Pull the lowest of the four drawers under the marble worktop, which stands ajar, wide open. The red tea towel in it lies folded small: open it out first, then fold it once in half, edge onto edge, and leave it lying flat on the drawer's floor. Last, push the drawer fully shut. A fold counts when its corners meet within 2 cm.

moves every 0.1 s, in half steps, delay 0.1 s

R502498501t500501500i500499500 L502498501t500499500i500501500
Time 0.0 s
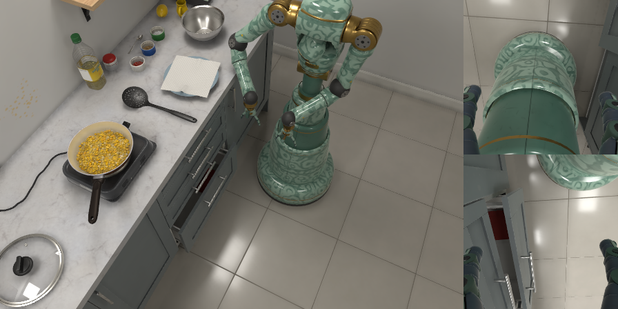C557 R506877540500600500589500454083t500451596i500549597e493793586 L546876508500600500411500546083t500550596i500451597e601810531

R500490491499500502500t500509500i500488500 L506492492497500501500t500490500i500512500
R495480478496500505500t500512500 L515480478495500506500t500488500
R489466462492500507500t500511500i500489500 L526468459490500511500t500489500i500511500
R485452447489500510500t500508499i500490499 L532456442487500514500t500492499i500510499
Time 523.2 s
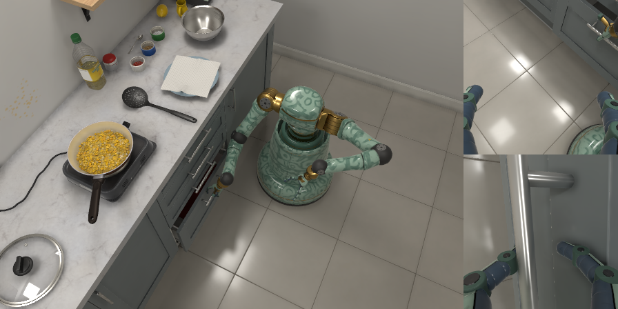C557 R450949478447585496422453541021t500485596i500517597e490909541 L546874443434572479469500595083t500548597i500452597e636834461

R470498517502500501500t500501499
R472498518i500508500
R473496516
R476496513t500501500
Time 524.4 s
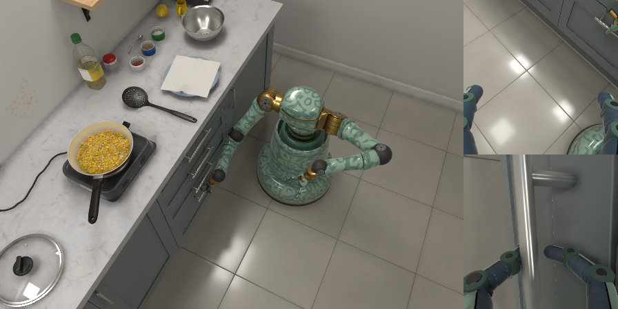C557 R444948481448585497421453540008t500488595i500506593e487907543 L546875443434572479469500595083t500548597i500452597e636834461

R544452496t500492501
R555456491t500483501i500520502
R568464481t500483500i500518500
R578472475
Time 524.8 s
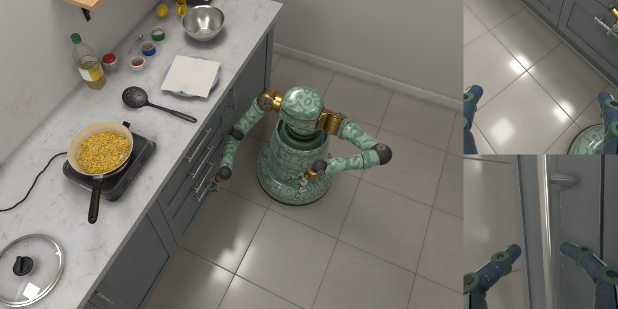C557 R454939479448585496421454541039t500475597i500524597e490909542 L546874443434572478469500595083t500548597i500452597e636834461

R581478474
R581480474
R576480474e527506466
R560484480e520502472
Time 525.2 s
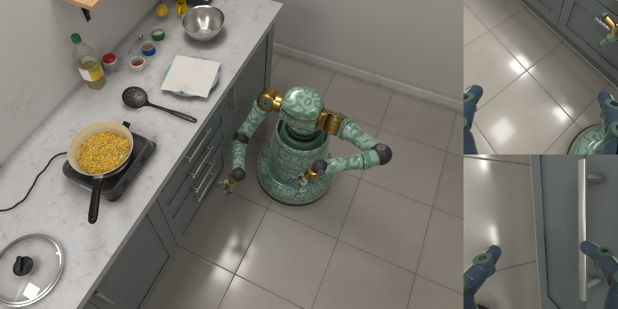C557 R472935473448585496421454541059t500465596i500535597e496911536 L546874443434572479469500595083t500548597i500452597e636835461

R539490487 L499498502
R520494496
hold
hold
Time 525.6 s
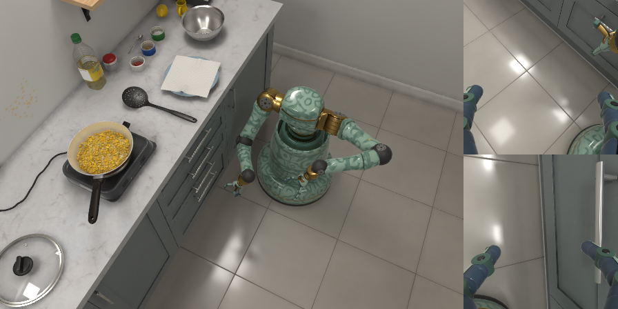C557 R479933471448585496421454541059t500464596i500535597e498912534 L546874443434572479469500595083t500548597i500452597e636834461

hold
hold
hold
R500498500
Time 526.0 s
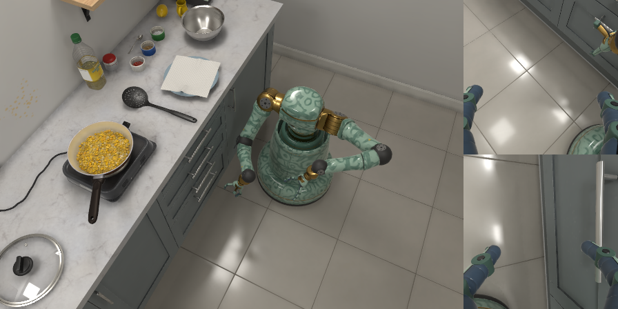C557 R479933471448585496421454541059t500464596i500535597e498912534 L546874443434572479469500595083t500548597i500452597e636834461

hold
hold
hold
hold
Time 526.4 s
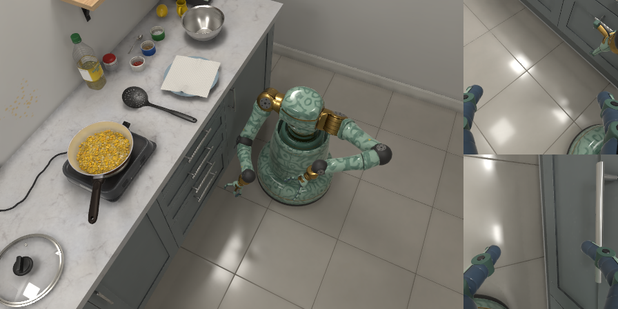C557 R479933471448585496421454541059t500464596i500535597e498912534 L546874443434572479469500595083t500548597i500452597e636834461

done
